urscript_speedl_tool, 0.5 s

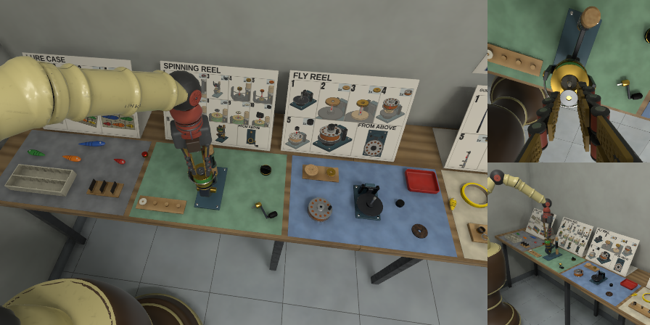R -142 708 446, -1 100 -6, 98 2 21, 23. Base. Camera 932, -2 84 55, 100 2 0

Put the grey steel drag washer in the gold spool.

speedl(in_tool([0.021, 0.003, 0.015, 0.01, -0.02, 0.00]), a=5)
rq_move(228)
set_base([0.000, 0.000, 0.000])
